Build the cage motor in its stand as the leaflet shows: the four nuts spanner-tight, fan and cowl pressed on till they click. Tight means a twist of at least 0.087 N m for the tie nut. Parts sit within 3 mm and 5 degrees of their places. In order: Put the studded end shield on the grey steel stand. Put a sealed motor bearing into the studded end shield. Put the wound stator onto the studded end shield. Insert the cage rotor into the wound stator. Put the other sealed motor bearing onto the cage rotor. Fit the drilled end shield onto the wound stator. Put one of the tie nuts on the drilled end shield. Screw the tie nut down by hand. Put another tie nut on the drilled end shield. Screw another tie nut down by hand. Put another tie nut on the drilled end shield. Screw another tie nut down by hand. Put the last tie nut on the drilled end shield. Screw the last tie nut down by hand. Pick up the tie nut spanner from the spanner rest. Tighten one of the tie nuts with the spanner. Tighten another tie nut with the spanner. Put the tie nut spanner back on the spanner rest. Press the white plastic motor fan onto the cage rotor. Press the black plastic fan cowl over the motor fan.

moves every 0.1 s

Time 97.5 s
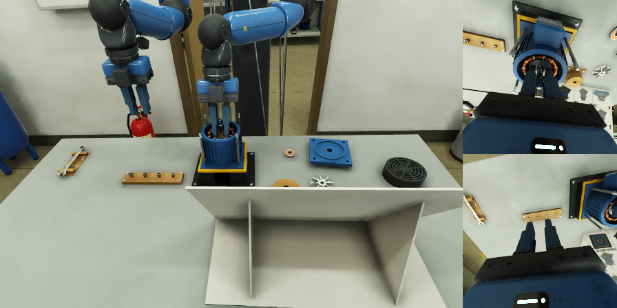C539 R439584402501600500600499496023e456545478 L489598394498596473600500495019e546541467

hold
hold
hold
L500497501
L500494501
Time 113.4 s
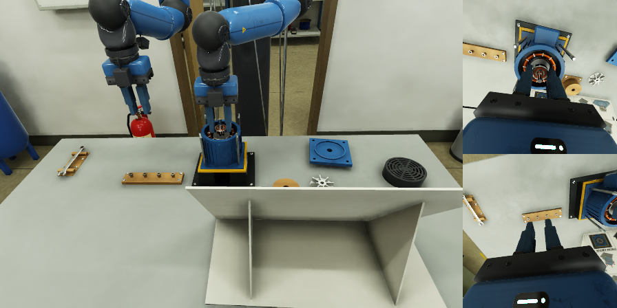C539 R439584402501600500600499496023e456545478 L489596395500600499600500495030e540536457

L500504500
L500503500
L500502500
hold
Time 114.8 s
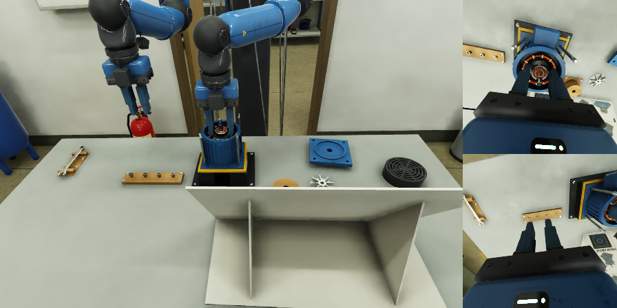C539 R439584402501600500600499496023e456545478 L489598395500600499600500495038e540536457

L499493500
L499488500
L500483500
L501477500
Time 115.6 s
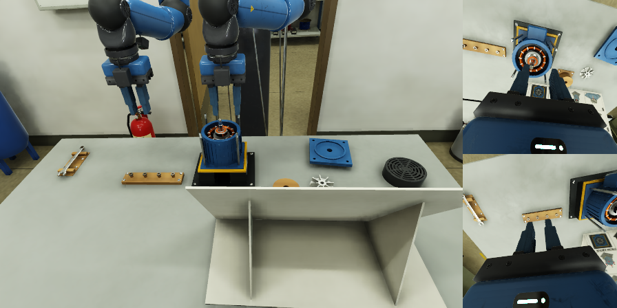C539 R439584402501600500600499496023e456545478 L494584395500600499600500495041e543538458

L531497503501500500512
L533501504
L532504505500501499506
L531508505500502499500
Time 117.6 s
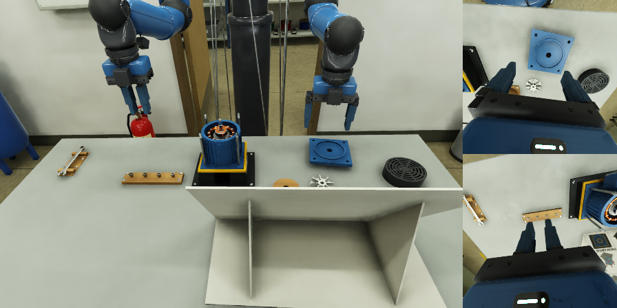C539 R439584402501600500600499496023e456545478 L560606405499600499598500480092e567547485

L518524503
L513526502
L508526501
L504523501
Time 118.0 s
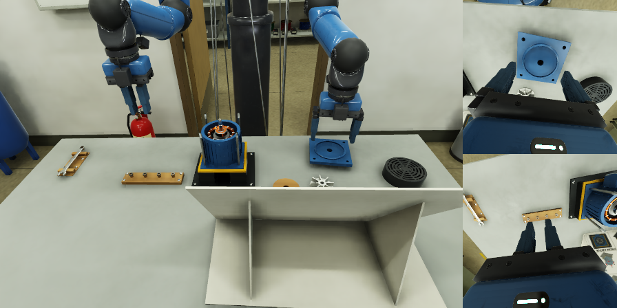C539 R439584402501600500600499496023e456545478 L565617406500600499598500480092e567547485

L502519500
L500513500
L500507501
L500503501
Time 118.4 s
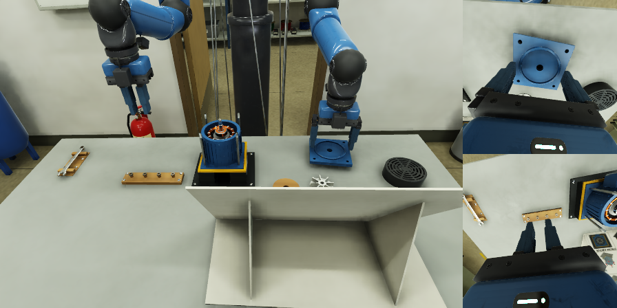C539 R439584402501600500600499496023e456545478 L565623406500600499598500480092e567547484

hold
hold
L500500500
L500501500
L499502500
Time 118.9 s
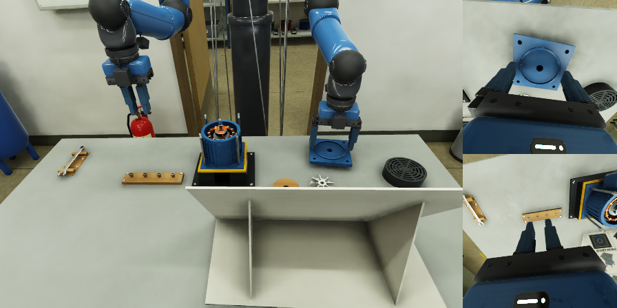C539 R439584402501600500600499496023e456545478 L565623406500600499598500480092e567547485

L499503500
L500503500
L500504500
L500504501
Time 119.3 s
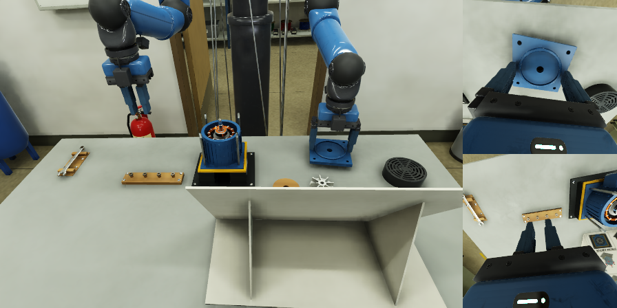C539 R439584402501600500600499496023e456545478 L565625406500600499598500480092e567547484

L500504501
L500504501
L500503500
L500502500
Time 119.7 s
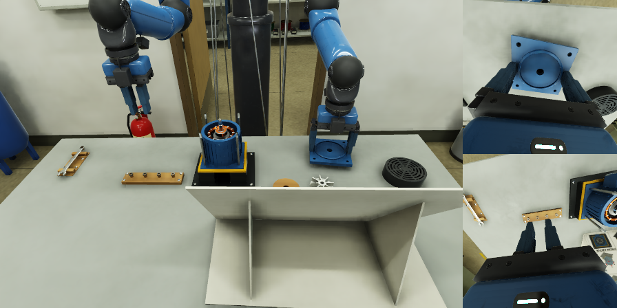C539 R439584402501600500600499496023e456545478 L565626407500600499598500480092e567547484

hold
hold
L500501500500500500493
hold
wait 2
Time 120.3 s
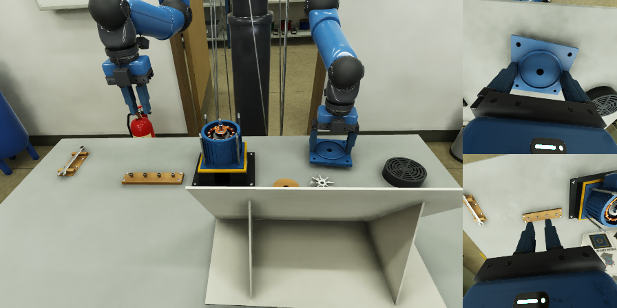C539 R439584402501600500600499496023e456545478 L565627407500600499598500480088e567547484

L500501499500500500493
hold
hold
L500501499500500500504
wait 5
L500500499
L500499499
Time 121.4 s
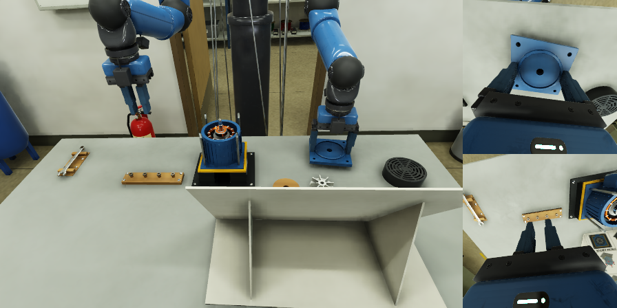C539 R439584402501600500600499496023e456545478 L565627407500600499598500480088e567547484

L499496499
L499494500
L500491500
L500489501
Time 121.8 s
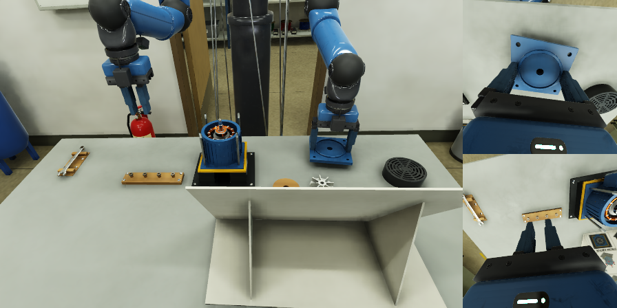C539 R439584402501600500600499496023e456545478 L565624406500600499598500480088e567547484

L500488500
L500489500
L500490500
L500491501
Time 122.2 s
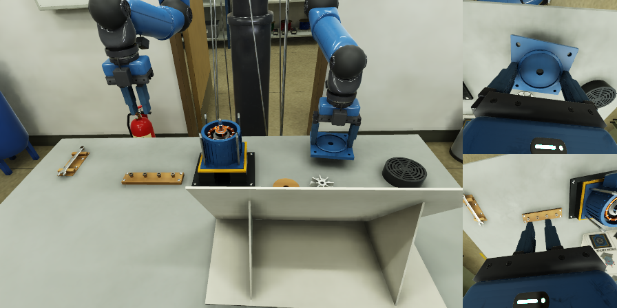C539 R439584402501600500600499496023e456545478 L565620406500600499598500480088e567547485

L500492501
L500494501
L500495501
hold
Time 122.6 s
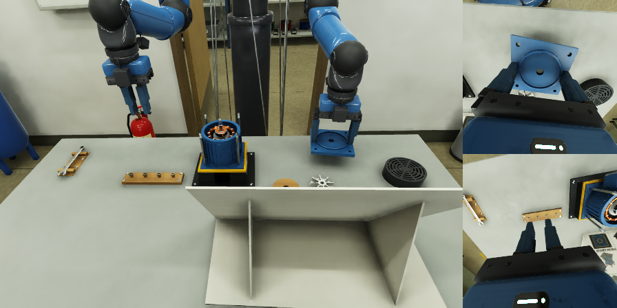C539 R439584402501600500600499496023e456545478 L565618407500600499598500480088e567547486

hold
hold
L499497500
L498494500
L497490499
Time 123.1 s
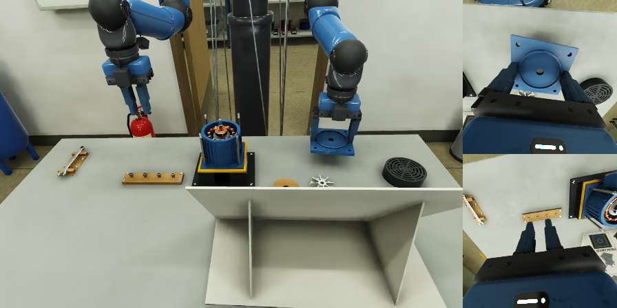C539 R439584402501600500600499496023e456545478 L564616407500600499598500480088e567547486

L495487499
L494482499
L493479499
L493477499
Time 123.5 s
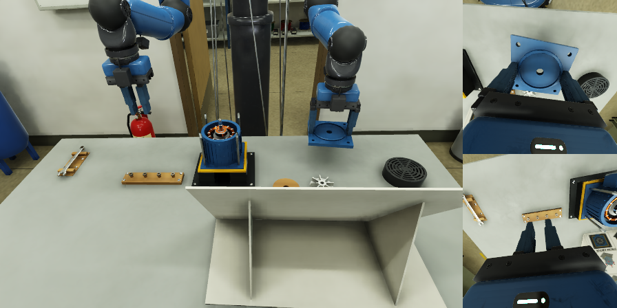C539 R439584402501600500600499496023e456545478 L562609406500600499598500480088e567547486

L493476498
L493476498
L492476499
L491477499
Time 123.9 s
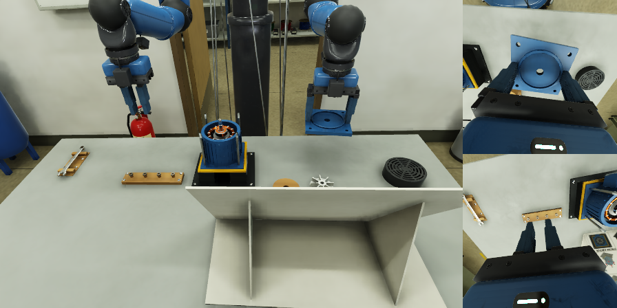C539 R439584402501600500600499496023e456545478 L558598405500600499598500480088e567547485

L489479498
L486482497500499500500
L482485497500498500500
L480488496500498500500
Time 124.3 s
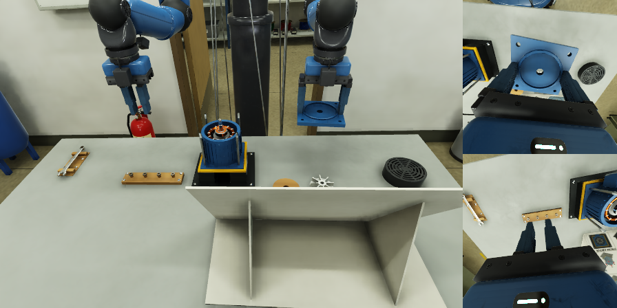C539 R439584402501600500600499496023e456545478 L552591404500600499598500482088e566546482

L478489496500498501500
L478488496500497501500
L478487497500497500500
L479487496500497500500
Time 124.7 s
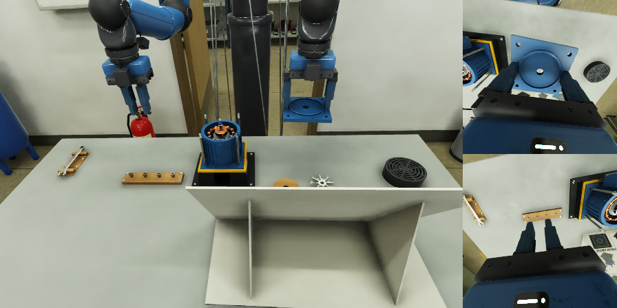C539 R439584402501600500600499496023e456545478 L542587402500600499599500486088e564546478

L480488495
L480489496500498500500
L479488497500497500500
L479488497500497501500
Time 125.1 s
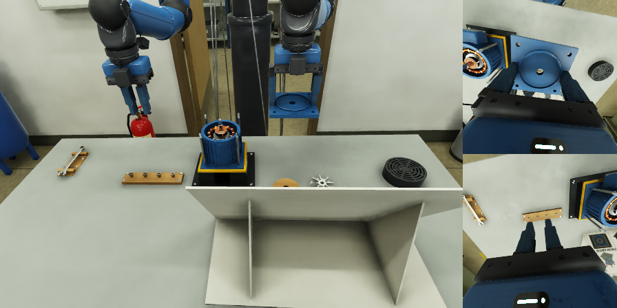C539 R439584402501600500600499496023e456545478 L533582400500600499599500490088e561545473

L479489496500497501500
L479490497500498500500
L478490498500498500500
L477493498
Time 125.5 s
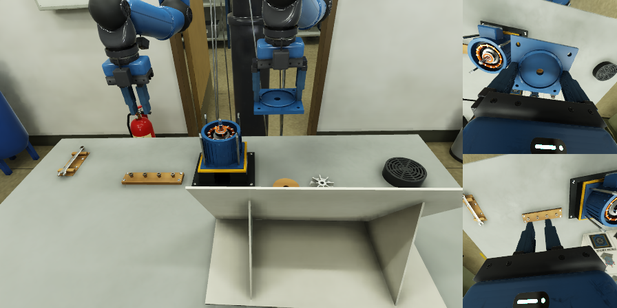C539 R439584402501600500600499496023e456545478 L523578399500600499600500494088e557544468

L477496498
L476498499
L476499499
L477499498
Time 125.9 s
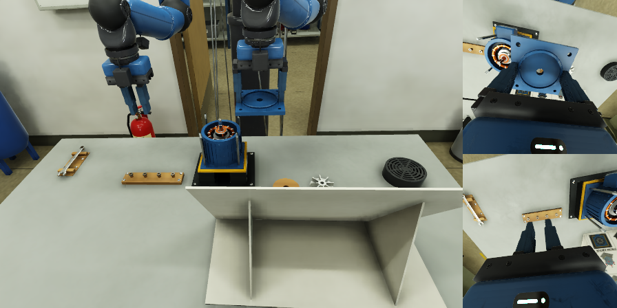C539 R439584402501600500600499496023e456545478 L512578398500600499600500494088e553542464

L477498497
L477498497
L476498498
L475498498
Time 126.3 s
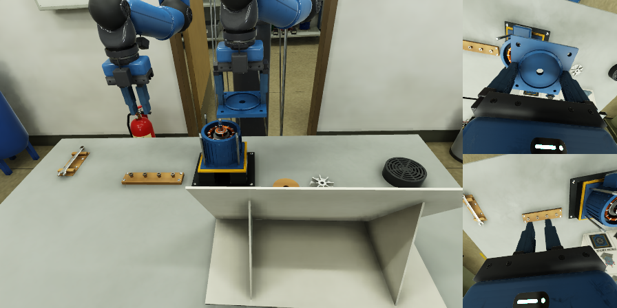C539 R439584402501600500600499496023e456545478 L502578396500600499600500493088e547540460

L475498498
L476498498
L477500499
L482505500
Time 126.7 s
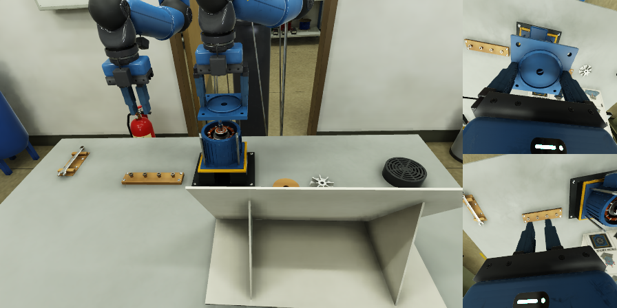C539 R439584402501600500600499496023e456545478 L491579395500600499600500493088e541537457

L488509500
L494511500
L499511500
L501509500
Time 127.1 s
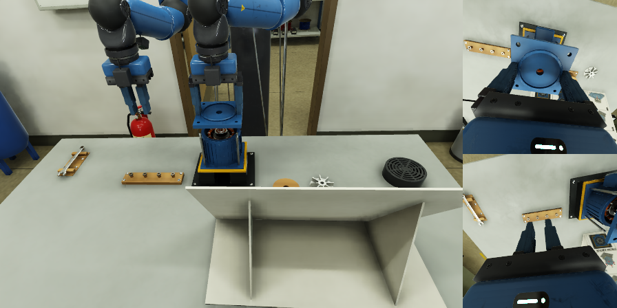C539 R439584402501600500600499496023e456545478 L489584395500600499600500493088e540536456

L501505500
L500501500
hold
L500499501
hold
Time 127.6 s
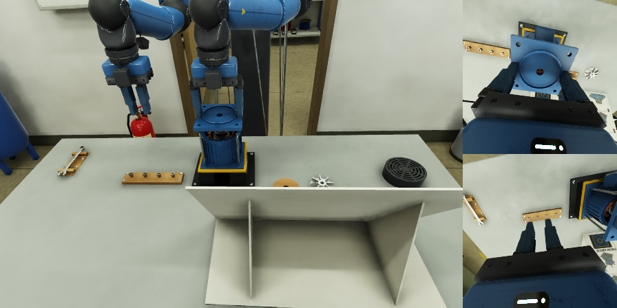C539 R439584402501600500600499496023e456545478 L489586395500600499600500493088e540536456

hold
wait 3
L499499500499500500500
L499500499
hold
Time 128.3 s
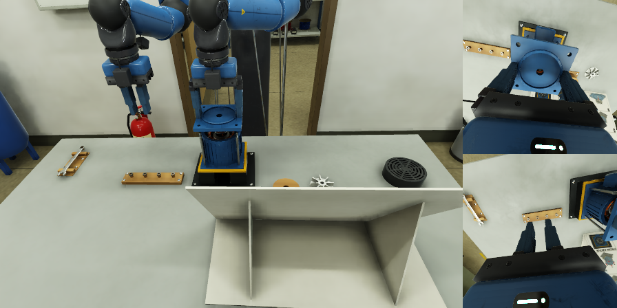C539 R439584402501600500600499496023e456545478 L489586395500600499600500493088e540536457

L500501500
L500502500
L501502500
L500501500
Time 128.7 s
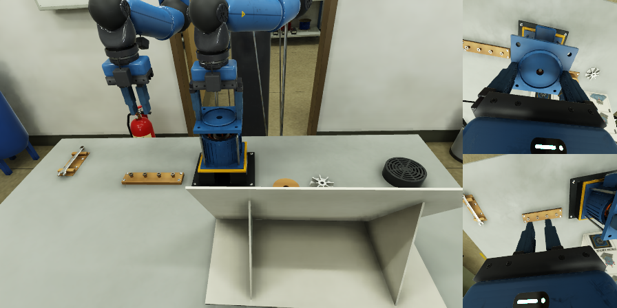C539 R439584402501600500600499496023e456545478 L489587395499600498600500493088e540536457

hold
L499500501
hold
hold
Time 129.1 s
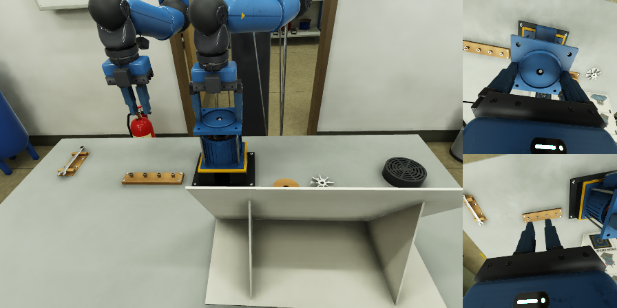C539 R439584402501600500600499496023e456545478 L489588395500600498600500493088e540536457

hold
L501498500
hold
L501498501
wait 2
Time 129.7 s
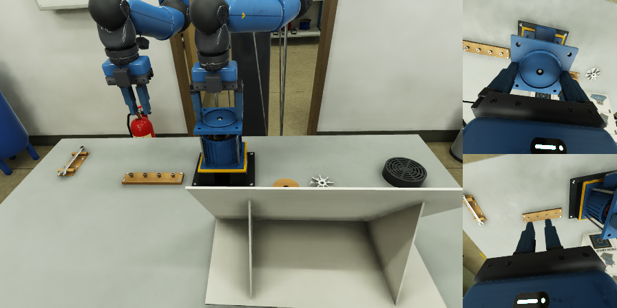C539 R439584402501600500600499496023e456545478 L489588395499600498600500493088e540536457

L500499501
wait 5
L500499501
L500499502
hold
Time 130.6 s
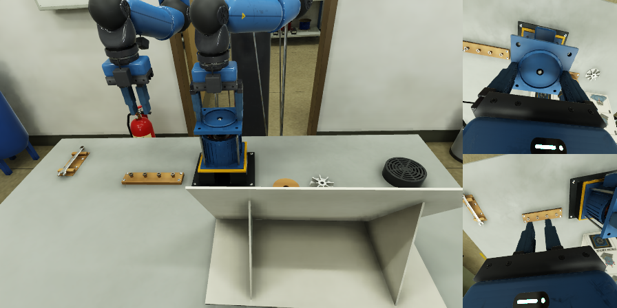C539 R439584402501600500600499496023e456545478 L489588395500600498600500493088e540536457

hold
L500498500
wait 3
L500499500
hold
L500499500
L500500500
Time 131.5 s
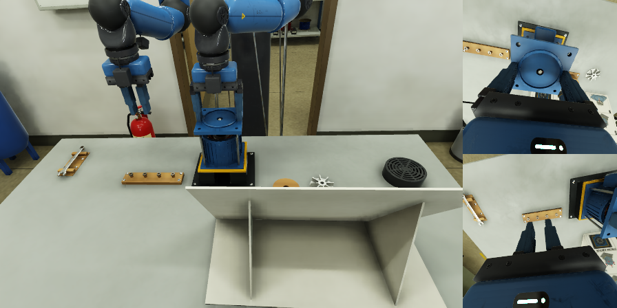C539 R439584402501600500600499496023e456545478 L489588395500600498600500493088e540536457

L500500500
L500500500
L500500500
L500500500
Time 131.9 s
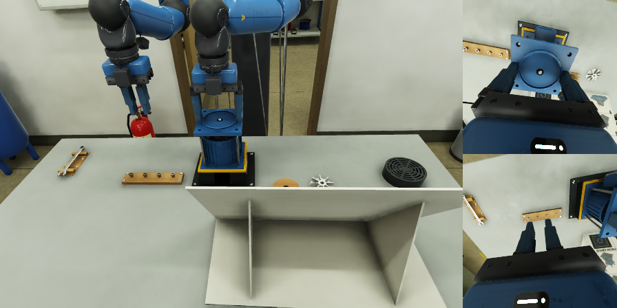C539 R439584402501600500600499496023e456545478 L489589395500600498600500493088e540536457

L500500501
L500500501
hold
L500499500
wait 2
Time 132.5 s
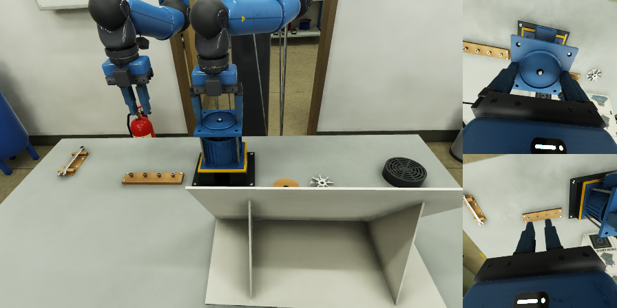C539 R439584402501600500600499496023e456545478 L489590395500600498600500493088e540536457

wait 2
L500500501
hold
L500500501
L500500501
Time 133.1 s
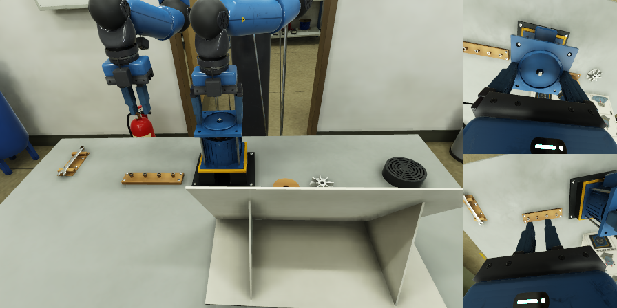C539 R439584402501600500600499496023e456545478 L489590395500600498600500493088e540536457

L500501501
L500501501
L500501500
hold
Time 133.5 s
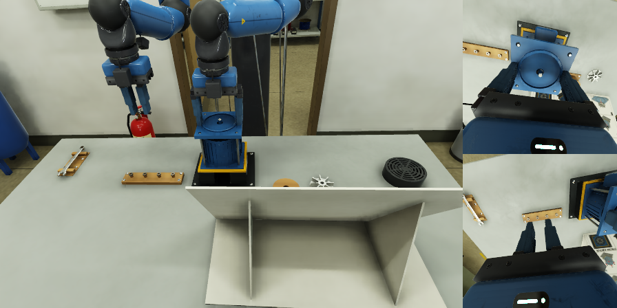C539 R439584402501600500600499496023e456545478 L489591395500600498600500493088e540536457

L501499501
L501500501
L500501501
L500500501
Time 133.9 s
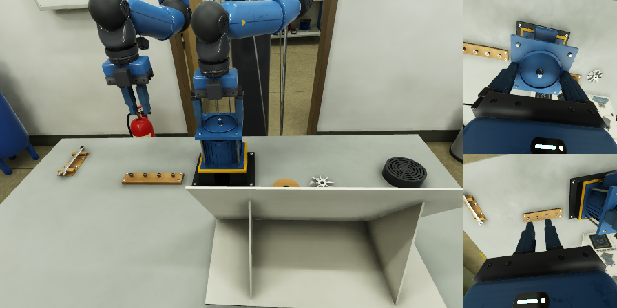C539 R439584402501600500600499496023e456545478 L489592395500600498600500493088e540537457

L500500501
hold
hold
L500499500
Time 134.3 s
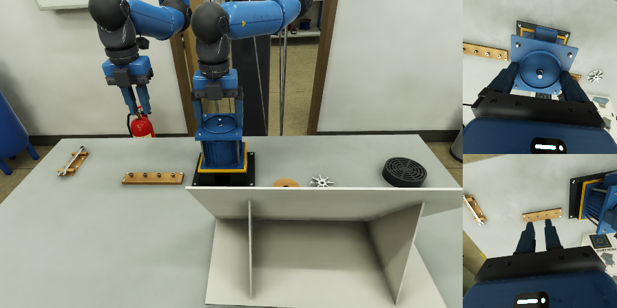C539 R439584402501600500600499496023e456545478 L489593395500600498600500493088e540537457

hold
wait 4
L500499501
hold
L500500501
